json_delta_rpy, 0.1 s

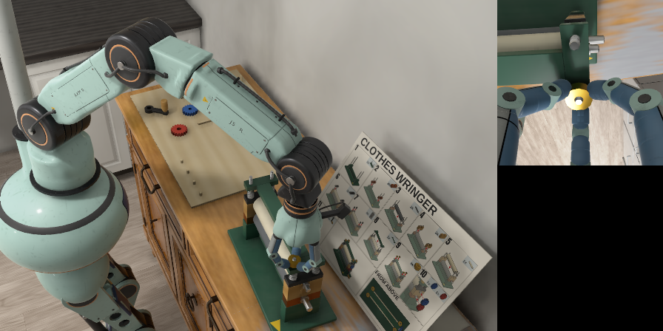R 330 -517 214, 0 0 -100, -64 -77 0, 18, tips 0 -18 146, 14 8 145, -15 9 146. Base. Camera -49 -1070 1061, 33 67 -67, 90 -44 1

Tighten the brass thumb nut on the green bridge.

{"arm": {"position": {"x": 0.6, "y": -0.4, "z": 0.0}, "rotation": {"roll": 0.0, "pitch": 0.0, "yaw": -12.5}, "grip": 0.03}}
